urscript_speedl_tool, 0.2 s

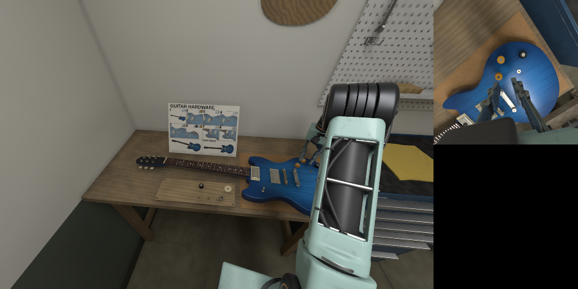R 445 557 516, 1 100 0, 87 0 -50, 32. Base. Head 15 42. Camera 688, 0 67 74, 100 0 0

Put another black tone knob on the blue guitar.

speedl(in_tool([-0.091, -0.125, 0.003, 0.01, -0.04, -0.11]), a=5)
rq_move(195)
set_base([0.000, 0.000, 0.00])
set_head([0.00, 0.00])
